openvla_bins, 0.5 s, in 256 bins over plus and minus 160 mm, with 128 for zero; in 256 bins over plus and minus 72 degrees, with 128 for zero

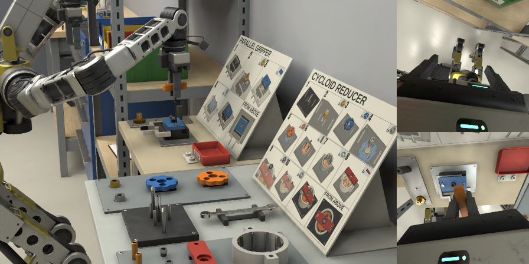R -66 -112 1872, 1 96 29, 41 26 -87, 17. L -418 -299 2214, 1 96 29, 38 27 -88, 110. Base. Camera 584, -1 -96 -29

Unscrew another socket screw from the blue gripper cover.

128 127 128 128 147 134 1 128 128 128 128 128 128 255 128 128 128
